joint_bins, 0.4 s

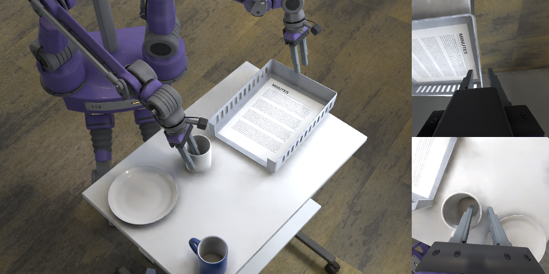R joints -40 19 107 0 65 157, 395 215 852, 15 27 -95, 88 -48 0, 33. L joints 79 2 117 23 76 142, 99 604 876, 25 16 -96, -67 74 -5, 34. Torso joints 208. Camera 1371 132 2225, -61 7 -79, 15 99 -2

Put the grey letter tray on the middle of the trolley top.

128 128 128 128 128 128 0 128 128 128 128 128 128 108 128
